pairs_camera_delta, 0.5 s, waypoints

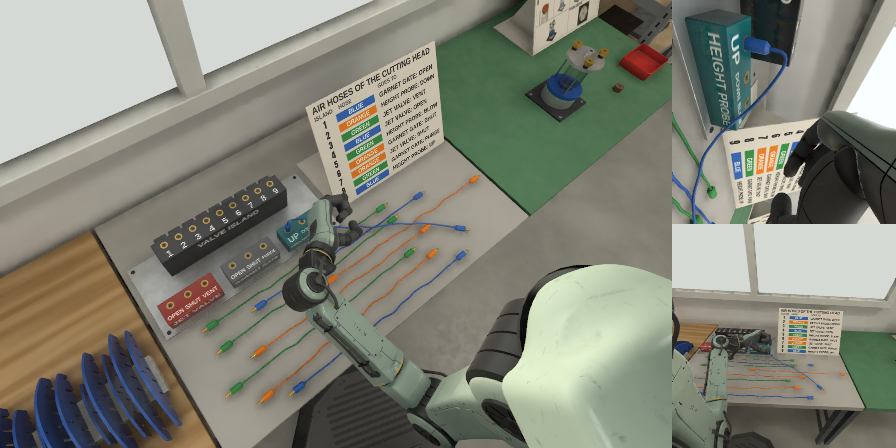R 39 -22 946, 73 -23 65, -50 -82 27, 11, tips 22 35 128, 23 78 131, 8 53 90, -13 48 80. Base. Camera 948, 7 -47 -88

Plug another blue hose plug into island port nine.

position x=+179 y=-14 z=+55 rotation rx=-4.2 ry=+5.1 rz=+23.2 grip=+1 thumb thumb_x=+0 thumb_y=+0 thumb_z=+0 index index_x=+0 index_y=+0 index_z=+0 middle middle_x=+0 middle_y=+0 middle_z=+0 ring ring_x=+0 ring_y=+0 ring_z=-1
